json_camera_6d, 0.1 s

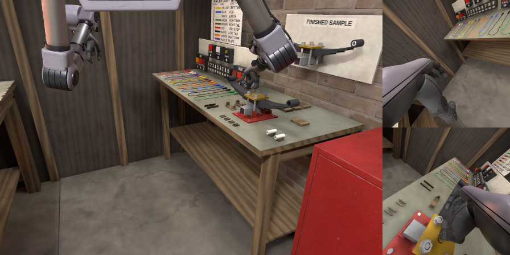R 290 -193 1280, 1 91 42, -45 -37 81, 12, tips 15 27 108, 23 65 110, 5 43 74, -11 40 66, -27 38 59. L -449 -308 1187, 0 91 42, 0 42 -91, 38, tips 15 -10 115, 24 -82 117, 5 -43 74, -11 -40 66, -27 -38 59. Base. Camera 1353, -1 -91 -41
{"right": {"position": [0.290, -0.193, 1.280], "rotation": [-0.892, 0.197, -0.406, -0.451, -0.371, 0.812], "gripper": 0.012, "thumb": [0.015, 0.027, 0.108], "index": [0.023, 0.065, 0.110], "middle": [0.005, 0.043, 0.074], "ring": [-0.011, 0.040, 0.066], "little": [-0.027, 0.038, 0.059]}, "left": {"position": [-0.449, -0.308, 1.187], "rotation": [1.000, -0.005, -0.001, 0.001, 0.415, -0.910], "gripper": 0.038, "thumb": [0.015, -0.010, 0.115], "index": [0.024, -0.082, 0.117], "middle": [0.005, -0.043, 0.074], "ring": [-0.011, -0.040, 0.066], "little": [-0.027, -0.038, 0.059]}, "base": [0.000, 0.000, 0.000]}

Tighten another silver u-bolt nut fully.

{"right": {"position": [0.289, -0.190, 1.280], "rotation": [-0.889, 0.198, -0.412, -0.458, -0.368, 0.809], "gripper": 0.012, "thumb": [0.015, 0.028, 0.108], "index": [0.023, 0.065, 0.110], "middle": [0.005, 0.043, 0.074], "ring": [-0.011, 0.040, 0.065], "little": [-0.027, 0.038, 0.059]}, "left": {"position": [-0.449, -0.308, 1.187], "rotation": [1.000, -0.005, -0.001, 0.001, 0.416, -0.910], "gripper": 0.038, "thumb": [0.016, -0.010, 0.115], "index": [0.024, -0.082, 0.117], "middle": [0.005, -0.043, 0.074], "ring": [-0.011, -0.040, 0.066], "little": [-0.027, -0.038, 0.059]}, "base": [0.000, 0.000, 0.000]}
